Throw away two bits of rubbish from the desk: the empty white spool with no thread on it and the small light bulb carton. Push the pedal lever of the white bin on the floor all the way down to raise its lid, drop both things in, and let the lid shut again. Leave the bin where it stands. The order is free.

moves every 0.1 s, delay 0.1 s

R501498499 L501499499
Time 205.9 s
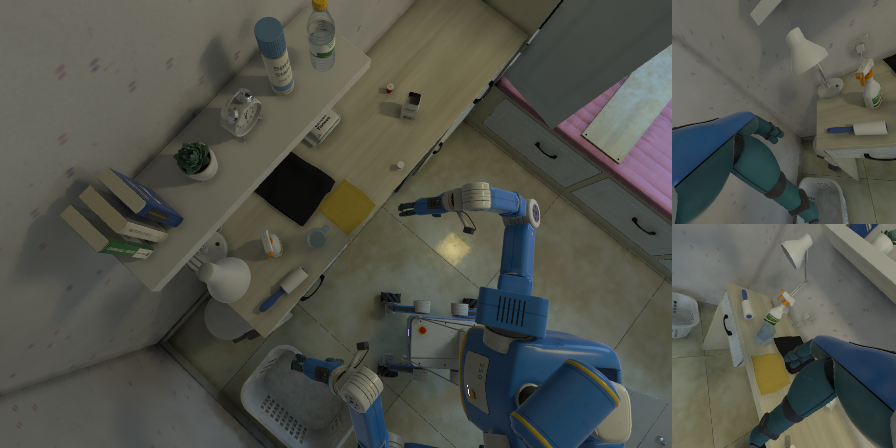C580 R575789311500600500400500508096t515488623i521606624m504606625e659796310 L495763205500600500600500492096t515512623i521394624m504394625e540767142

B498497499
B494491498
B489482496
B483472494
L505497505 B477463492
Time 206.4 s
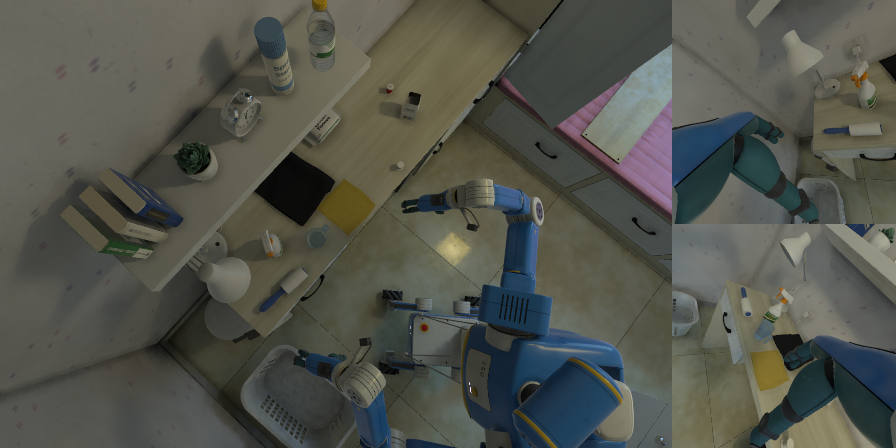C580 R580788316501600500400501509096t515488623i521606624m504606625e665796316 L499763211500600500600500491096t515512623i521394624m504394625e544767150

B472456491
B468450489
B465446488
B463443487
B461440487
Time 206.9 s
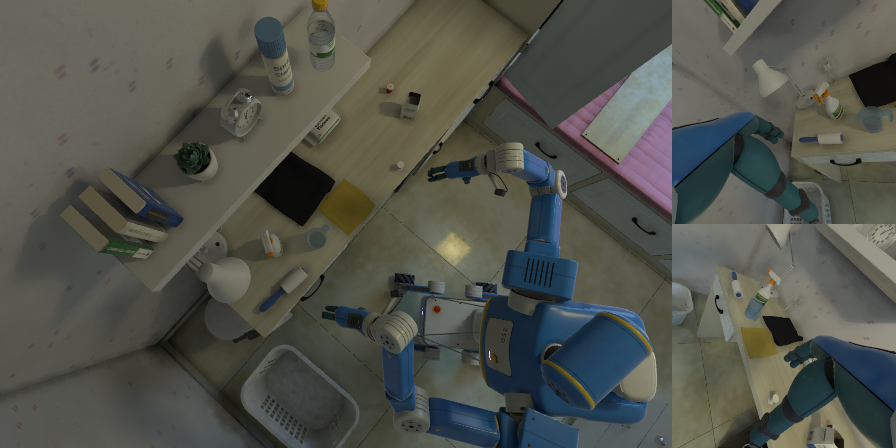C580 R605789345500600500401500513096t515488623i521606624m504606625e690796339 L520763243500600500599500487096t515512623i521394624m504394625e562767178

B462441487
B464444487
B466447488
B468450489
B473457490
